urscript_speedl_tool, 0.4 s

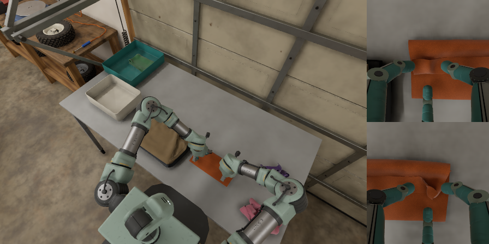R 241 1103 413, 14 97 21, 42 13 -90, 50, tips 0 -33 146, 29 17 146, -29 16 146. L 95 1103 524, 14 97 21, 99 -12 -11, 50, tips 0 33 146, 28 -16 146, -28 -17 146. Base. Camera 1959, 0 83 56, 100 0 0

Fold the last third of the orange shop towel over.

speedl(in_tool([0.001, -0.001, -0.009, -0.08, -0.11, 0.00]), a=5) # right
rq_move(163) # right
set_thumb([0.000, 0.000, 0.000]) # right
set_index([0.000, 0.000, 0.000]) # right
set_middle([0.000, 0.000, 0.000]) # right
speedl(in_tool([0.000, -0.001, -0.009, 0.06, -0.10, 0.00]), a=5) # left
rq_move(165) # left
set_thumb([0.000, 0.000, 0.000]) # left
set_index([0.000, 0.000, 0.000]) # left
set_middle([0.000, 0.000, 0.000]) # left
set_base([0.000, 0.000, 0.000])
